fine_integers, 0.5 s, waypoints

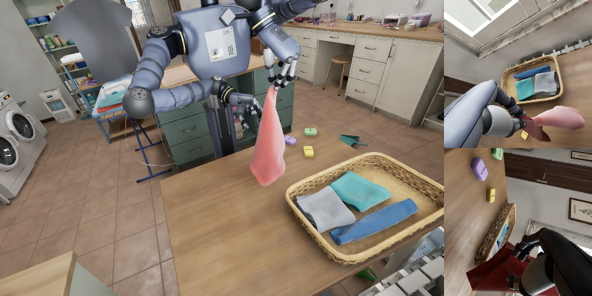R 420 -25 186, 84 -22 -49, 25 97 0, 29, tips 15 25 124, 24 69 125, 6 69 125, -10 40 66, -22 39 60. L 551 -8 368, -19 0 -98, -87 -46 17, 0, tips 13 -38 126, 20 -49 125, 8 -50 126, -10 -43 56, -22 -42 51. Base. Camera 1017 -300 584, -78 19 -59, 34 93 -15
41954,-2528,18610,2594,20738,-1529,2942,1466,2459,12424,2364,6897,12522,624,6904,12528,-980,3995,6629,-2155,3939,5954,55054,-837,36836,25919,-15698,-2426,0,1307,-3811,12553,2036,-4939,12529,771,-5030,12608,-1011,-4335,5569,-2184,-4182,5094,0,0,0

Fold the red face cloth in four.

41928,-2514,18624,2594,20738,-1528,2915,1479,2513,12416,2367,6813,12505,636,6844,12504,-983,3987,6629,-2133,3942,5961,55053,-832,36848,25922,-15689,-2422,9,1777,-6923,11201,1946,-3520,11936,446,-3653,11800,-1026,-4365,5546,-2114,-4099,5178,0,-1,1
